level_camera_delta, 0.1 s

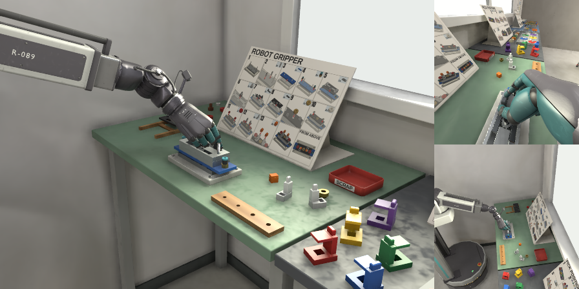R -7 447 1113, 42 82 38, 60 5 -79, 4, tips 15 33 122, 15 69 123, 7 33 72, -8 28 67, -17 32 58. Base. Camera 529, 0 38 93, 100 0 0

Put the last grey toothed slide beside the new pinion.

R500500500500500500507t500495500i500501500m500501506r499502508l500500510 B500500500
